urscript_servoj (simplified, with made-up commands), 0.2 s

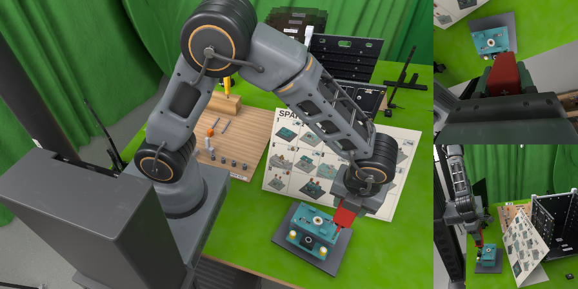R joints 84 21 113 14 43 -81, 135 -416 279, 17 -3 -99, -21 -98 0, 42. Torso joints 592. Base. Camera -291 -300 851, 63 31 -71, 37 -93 -7
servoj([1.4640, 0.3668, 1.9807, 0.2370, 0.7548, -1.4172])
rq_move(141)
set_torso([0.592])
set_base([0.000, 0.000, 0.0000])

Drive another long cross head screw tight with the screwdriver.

servoj([1.4466, 0.3316, 1.9536, 0.2177, 0.8111, -1.3725])
rq_move(168)
